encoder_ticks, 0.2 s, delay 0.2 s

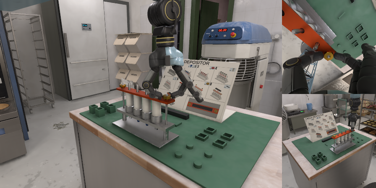R joints -5 50 -2 130 30 -1 30, 524 14 1086, 3 -4 -100, 55 -84 5, 29, tips 0 -28 157, 30 106 171, 0 24 160, -30 106 171. Torso joints 894. Camera -15 -260 1277, 78 56 -28, 58 -82 -2
1987,2615,2021,3524,2393,2033,2393,29,0,-28,157,30,106,171,0,24,160,-30,106,171,894

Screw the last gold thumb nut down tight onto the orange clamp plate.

2024,2615,2046,3534,2081,2008,2091,37,0,-32,158,30,122,159,0,29,159,-30,117,163,894
